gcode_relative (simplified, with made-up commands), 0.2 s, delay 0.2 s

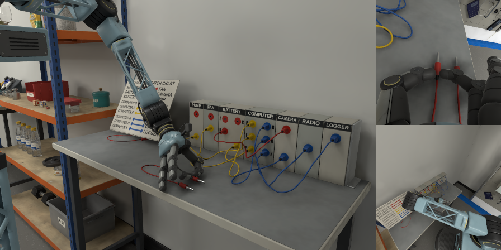R 380 -443 18, -43 -64 -63, -89 43 17, 6, tips 0 -17 158, 30 110 169, 0 12 160, -30 109 169. Base. Camera -469 -713 412, 92 31 -24, 32 -95 -1

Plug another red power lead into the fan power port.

G91 G1 X1.4 Y3.1 Z8.4 A0.0 B0.0 C0.0 S0.0
M100 (thumb) 0.0 -3.0 2.0
M100 (index) 0.0 -5.8 1.9
M100 (middle) 0.0 5.0 4.1
M100 (ring) 0.0 -2.8 1.6
